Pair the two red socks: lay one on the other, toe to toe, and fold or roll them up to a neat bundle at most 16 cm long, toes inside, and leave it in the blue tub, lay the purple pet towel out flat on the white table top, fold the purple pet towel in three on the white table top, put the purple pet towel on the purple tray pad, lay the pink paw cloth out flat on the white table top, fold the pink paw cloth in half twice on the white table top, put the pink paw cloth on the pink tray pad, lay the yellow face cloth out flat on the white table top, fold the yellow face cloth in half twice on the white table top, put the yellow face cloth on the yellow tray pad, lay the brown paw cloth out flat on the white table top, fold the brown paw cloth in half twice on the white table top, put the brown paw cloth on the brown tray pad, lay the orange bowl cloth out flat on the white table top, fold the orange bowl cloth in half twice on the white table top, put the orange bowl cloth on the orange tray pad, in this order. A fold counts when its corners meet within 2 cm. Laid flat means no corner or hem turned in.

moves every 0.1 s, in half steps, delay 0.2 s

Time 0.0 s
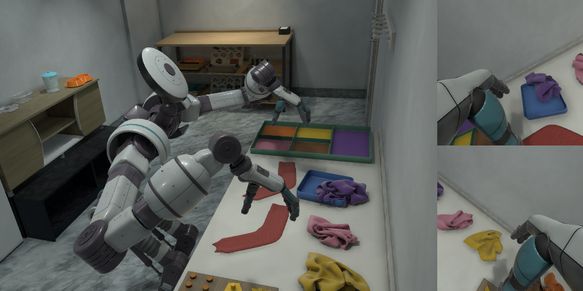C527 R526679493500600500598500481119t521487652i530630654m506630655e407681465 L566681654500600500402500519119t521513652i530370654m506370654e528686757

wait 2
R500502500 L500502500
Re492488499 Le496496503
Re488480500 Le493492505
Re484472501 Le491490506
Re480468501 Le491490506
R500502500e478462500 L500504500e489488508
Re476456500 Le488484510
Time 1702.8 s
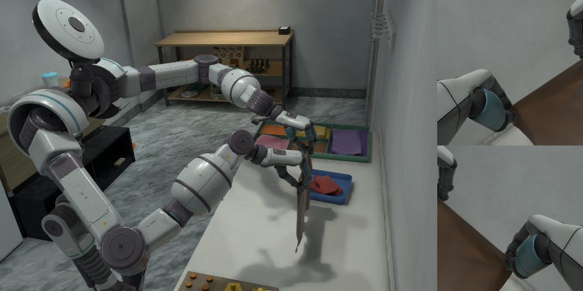C527 R555676521538593497592462492000t521553651i528567654m505557652e427679456 L572676579534593484416537539000t525446652i525431655m507444652e477627700

hold
hold
hold
hold
hold
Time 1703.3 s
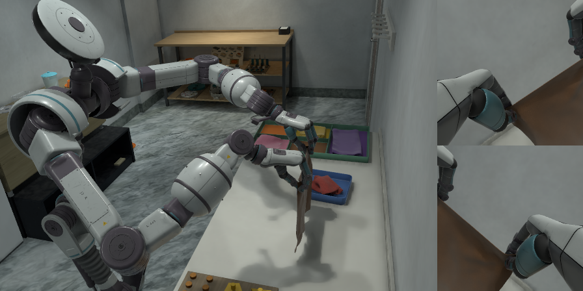C527 R555676521538593497592462492000t521553651i528567654m505557652e427679456 L572676579534593484416537539000t525446652i525431655m507444652e477627700

hold
hold
R498512500500498500500 L498512500500502498500
R496524501500496498500 L498526500500506498500
R492540503499494496500 L492540503497510496500
R489544504499492494500 L489544504497512494500
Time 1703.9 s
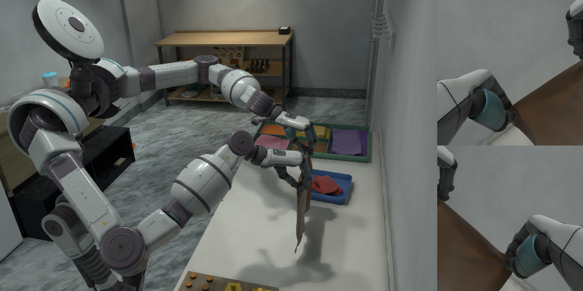C527 R554679521538592498592462493000t521553651i528567654m505557652e425680455 L571679579534593484417538541000t525446652i525431655m507444652e476629700

R479550508499494494500 L479550506497508494500
R471548509499496492500 L473550507495506493500e481536519
R463548510501498492500 L463548510495502493500
R455544512501500492500 L456544514495500493500
R451544512501500492500e450530492 L452542514495500493500
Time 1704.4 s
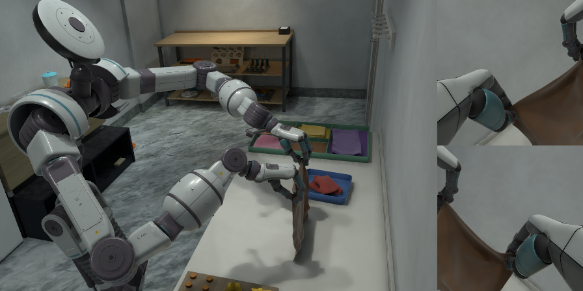C527 R549691523544590499590456497000t521552651i528567654m505557652e416688453 L566691580538590478422544545000t525446652i525431655m507444652e472637706

R453542512499500492500 L454542514495502493500
R454542514499500492500 L455540512497502492500
R454542514499500492500 L453542512497500492500
R453540512501500492500 L454538514497500492500
R453536512501500494500e451524496 L452538514495500493500e468530524
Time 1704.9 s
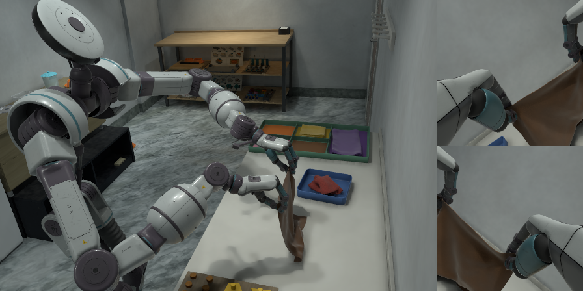C527 R536702526551586498586449497000t521552651i528566654m505557652e402696452 L554702584544586475425550543000t525446652i525431655m507444652e463649713

R452538514499500494500 L452536514495500495500
R452538514499500492500 L454540514497500494500
R452540514499500492500 L454540514497500494500
R453536512499500494500e451522500 L452540514497500494500
R454536514499500494500 L452538514497500494500
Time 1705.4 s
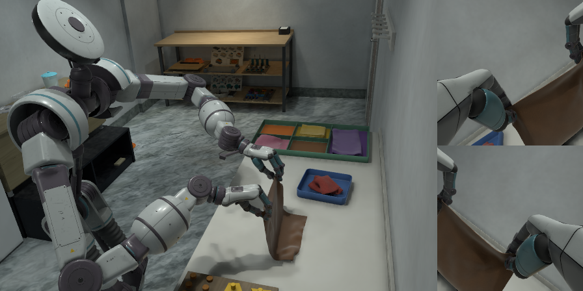C527 R525710529556583498583444497000t521552651i528566654m505557652e392702452 L542710587548583473428555542000t525446652i525431655m507444652e456655718

R454538514499500494500 L451538512497500494500
R454538514501500494500 L452538514497500492500
R453536512501500494500e448518507 L452538514497500492500e466522516
R453538512499500494500 L451540512497500494500
R453538512499500494500 L453538512497500494500
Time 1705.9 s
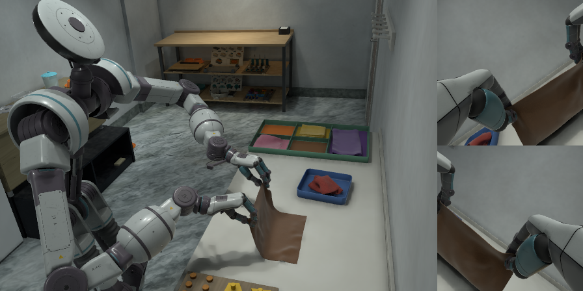C527 R512720533560580499580440497000t521552651i528566654m505557652e375709454 L528721591553579470431561540000t525446652i525431655m507444652e445664723

R454538514499500494500 L452538514497500496500
R452536514499500494500e447514511 L452536514497500494500
R452536514499500494500 L452534514495500495500
R451538512501500494500 L452536514497500494500
R451538512501500494500e445514513 L452538514497500494500e473514511
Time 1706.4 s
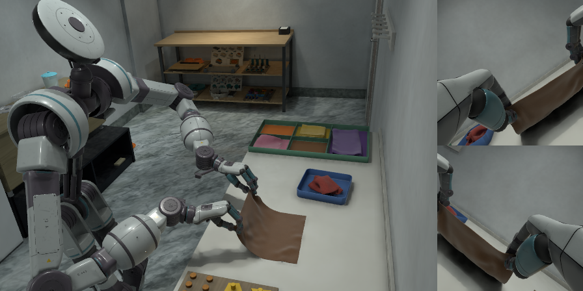C527 R499730537565576498576435498000t521552652i528566654m505557652e361713457 L516730594556576468434565538000t525446652i525431655m507444652e436670727

R452538514499500494500 L451538512
R452538514499500494500 L453538512497500496500
R452538514499500494500e446508517 L453538512497500494500
R452538514499500494500 L452538514497500494500
R452536514499500494500e452506516 L454536514497500494500
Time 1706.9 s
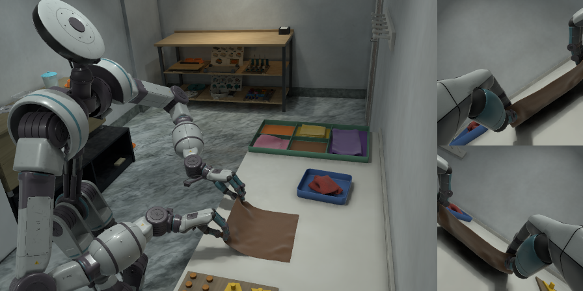C527 R487739540568573498573432498000t521552652i528566654m505557652e347716461 L503740598560573466437569536000t526446652i525431655m507444652e429674729

R456532516501500494500 L453532512497500496500
R464526514 L457526511497500496500
R473520509499500496500 L465518510
R479516506 L475514508e492500503
R489508504 L486508502
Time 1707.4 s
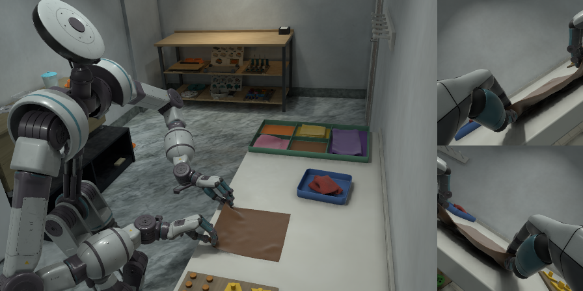C527 R476747544572570498570428498000t521552652i528566654m505557652e336717465 L492747601562570464439572534000t526446652i525431655m507444652e422677731

hold
hold
L500500500
hold
hold
hold
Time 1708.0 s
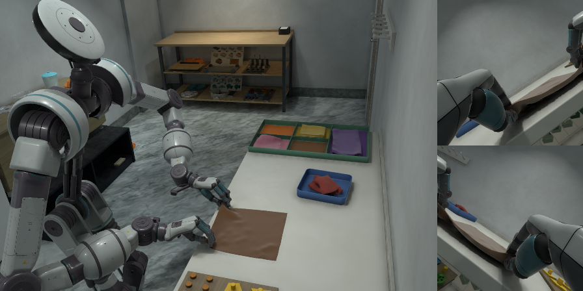C527 R475748544572570498570428498000t521552652i528566654m505557652e335717465 L490748601562570464439572535000t526446652i525431655m507444652e422677731

hold
R498500500 L498500502
R494502501 L494502503
R492502501e500496498 L492502503500500498500
R494502501 L494502501
R500498500t503518493i501487495m501499499 L500498500t499483492i504519492m500499499
R504496499t501506498i501495498m501506501 L504496497t497495498i504511496m499494501
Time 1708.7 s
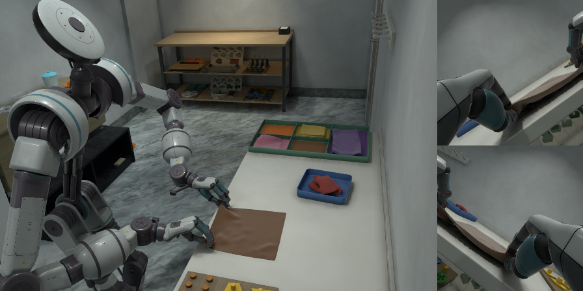C527 R474748544572569498569428498000t521552652i528566654m505557652e334717465 L489748602563569464440572534000t526446652i525431655m507444652e421677731

R506492499t500494501i501504500m500514502 L506492497t495507501i504500499m499491501
R504492499t499496501i500501500m500511502 L504492497t494506502i502502499m499488503
R502492500t500493502i500504501m500512502 L504492499500502500500t494508502i502498499m499486503
R502492500500498500500t500495501i500503501m500505501 L502494500t497505501i501498500m500492502
R498494500500496500500t500494500i500506500m500505500 L498494502500504502500t500505500i500495500m500494500
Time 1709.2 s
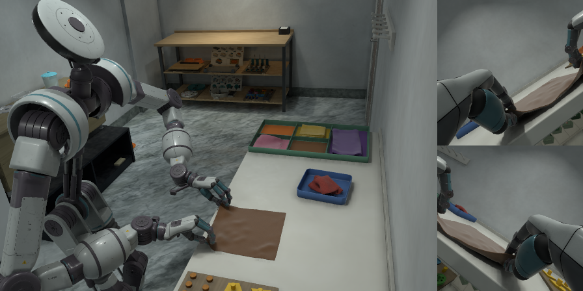C527 R475746544572570498569428498003t521547653i530569654m506570654e335717465 L490747601562569464440572535002t521453653i530431654m506431654e422676731

R492496501500494500500t500499500i500501500m500499500 L492496503500506502500t501501500i499499501m500501500
R486496502500492500500t500497500i500504500m500502500 L489496504500508500500t501503500i499496500m500498500
R485496505500492502500t500499500i500502500 L482496503500510500500t501501500i500498500m500499500
R483496505500490502500t500495500i500505500m500505500 L481496505500512500500t500504500i500495500m500495500
R481496507500488500500t500499500i500501500m500501500 L481496505500512502500t500500499i500499500m500499500
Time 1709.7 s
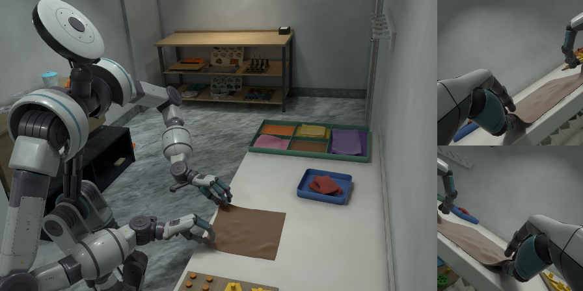C527 R472745545572570502570428502013t521542653i530575655m506574655e334714461 L488745602560570461442572538012t521458654i530426655m506426655e421673733

R479496508500486500500t500496500i500503500m500503500 L480496503500514502500t500503500i500497500m500497500
R479494508500484502500t500499500i500501500m500501500e502472467 L480494503500516500500t500501500i500499500m500499500
R479496508500484502500t500495500i500504500m500505500 L478496504500516500500t500505500i500496500m500496500
R477498508500486502500t501499500i500501500m500501500 L476498504500514502500t500501500i500499500m500499500
R475498510500490500500t501496500i500504500m500504500 L475496506t500504500i500496500m500496500
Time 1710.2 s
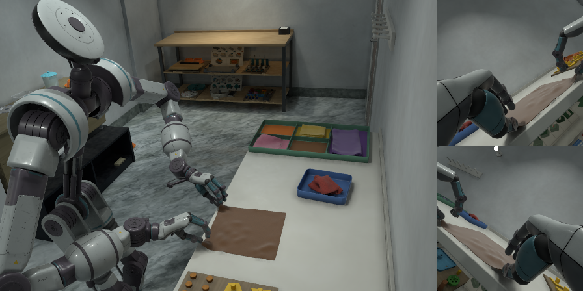C527 R467744547570571510570429511021t521538653i530578655m506578655e333708454 L482744602554570454447571546018t521461653i530422655m506422655e419667737

R477492510t500499500i500501500m500501500 L475492506t500501500i500499500m500499500
R479490508t500496500i500504500m500504500 L475492506500502500500t500505500i500496500m500496500
R481490505t500493500i500506500m500506500 L479492506t500507500i500493500m500493500
R488496502t500490500i500510500m500510500e497494494 L489496504t500510500i500490500m500490500
Rt500489500i500511500m500511500 Lt500511500i500489500m500489500
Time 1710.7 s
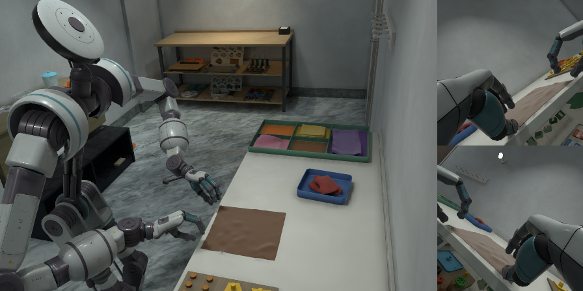C527 R461742550570571513569429514031t521532653i530583655m506584655e330705452 L475742604552571452448571548029t521467653i530417655m506417654e417664740

Rt500491500i500510500m500510500 Lt500510500i500490500m500490500
R500500500t500494500i500506500
hold
hold
hold
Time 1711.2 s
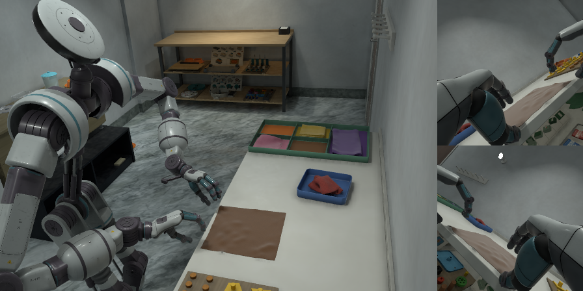C527 R460742550570571514569429514056t521520653i530596655m506597655e330705451 L475742604552571452448571548055t521479653i530404655m506404655e416664740

hold
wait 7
R502506500 L502504500
R504512497 L504512499
R505520495 L508520499e511510492
R507526493 L510524498
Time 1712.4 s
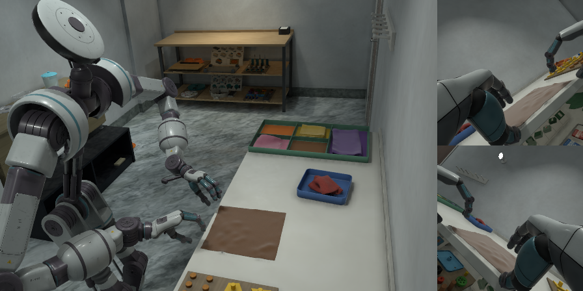C527 R461743549570571513569429514056t521520653i530596655m506597655e330705452 L475743604552571452448571548056t521480653i530404655m506404655e417664740

R509530492 L512528498
R509528492 L512530500
R505528493 L510530500
R505526493 L510526498
R505522493 L508520499
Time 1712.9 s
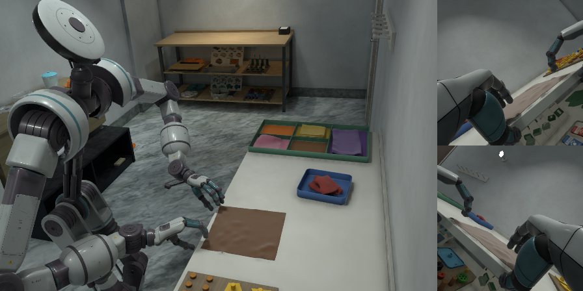C527 R463750548570570514569429514056t521520653i530596655m506597655e330707454 L478751604552571452448571548056t521480653i530404655m506404655e419669737

R503518495 L508516499
R504518497e506502501 L506518499
R506522497 L506522499
R504518497 L504520499
R500516500 L502514500
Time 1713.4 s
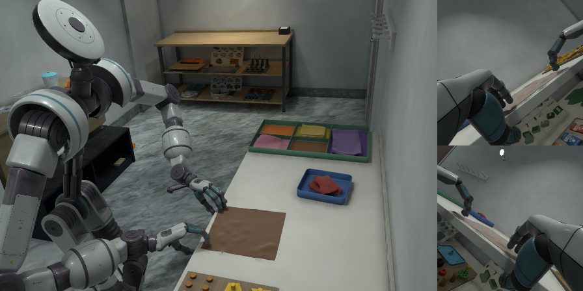C527 R464756546570570514569429514056t521520653i530596655m506597655e330708455 L480756603552571452448571548056t521480653i530404655m506404655e419672735

R500508502 L500508500
R500506500 L500506500
Rm500499500 L500506500
R500504500500500502500i500499500
R498504500m500497499 L498504502i500502500m500502500
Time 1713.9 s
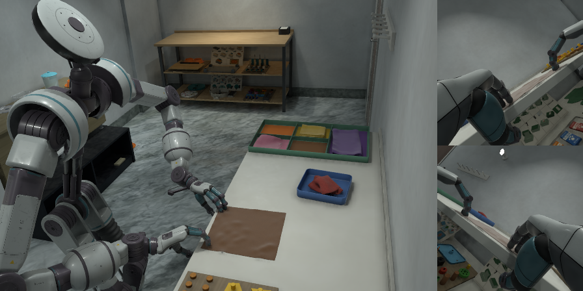C527 R464758546570570514569429514058t521520653i530597655m506598655e330708456 L480758603552570452448571548057t521480653i530403655m506402655e419673734

R496504501i500498500 L496504503
R492504501 L494504503
R490504502m500496500 L490504504i500503500m501504500
R488502502i500497500 L489504504m501504499
R486502502i500496500m500495500 L489502504i500504499m501505499
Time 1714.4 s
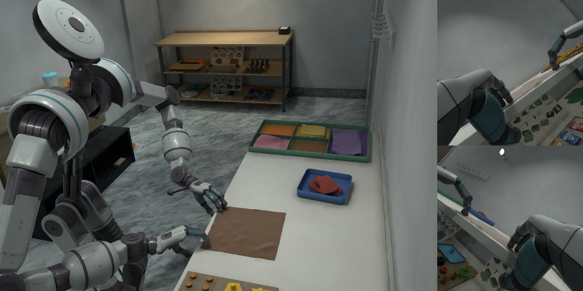C527 R463758546570570514569429514058t521520653i530598655m506598654e329708455 L479758604552570452449571548058t521480653i530402655m506401655e419673735

R486504502m500495499 L489504506m500505499
R486504502 L487504506i500504499
R488504502i500497499m500495499 L487504506
R488504502 L487504506m500504499
R488504502 L487504506i500503500
